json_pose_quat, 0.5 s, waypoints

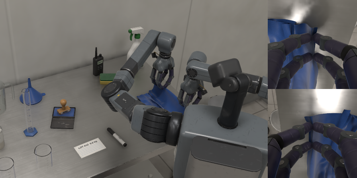R 570 139 81, 0 0 -100, -76 65 0, 0, tips 22 -9 177, 22 9 177, -22 7 177, -22 -10 177. L 712 302 74, 0 0 -100, 77 -64 0, 0, tips 22 8 177, 22 -10 177, -22 -7 177, -22 11 177. Camera -986 135 1332, 78 14 -61, 23 -97 7
{"right": {"position": [0.570, 0.139, 0.081], "rotation": [0.000, 0.419, -0.908, -0.002], "gripper": 0.000, "thumb": [0.022, -0.009, 0.177], "index": [0.022, 0.009, 0.177], "middle": [-0.022, 0.007, 0.177], "ring": [-0.022, -0.010, 0.177]}, "left": {"position": [0.712, 0.302, 0.074], "rotation": [0.002, -0.906, -0.422, 0.001], "gripper": 0.000, "thumb": [0.022, 0.008, 0.177], "index": [0.022, -0.010, 0.177], "middle": [-0.022, -0.007, 0.177], "ring": [-0.022, 0.011, 0.177]}}

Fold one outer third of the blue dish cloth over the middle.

{"right": {"position": [0.547, 0.166, 0.112], "rotation": [0.002, 0.403, -0.915, 0.001], "thumb": [0.022, 0.002, 0.172], "index": [0.022, -0.005, 0.171], "middle": [-0.022, -0.007, 0.171], "ring": [-0.022, 0.005, 0.170]}, "left": {"position": [0.694, 0.324, 0.107], "rotation": [0.002, -0.916, -0.401, 0.000], "thumb": [0.022, -0.002, 0.173], "index": [0.022, 0.005, 0.171], "middle": [-0.022, 0.006, 0.171], "ring": [-0.022, -0.003, 0.171]}}
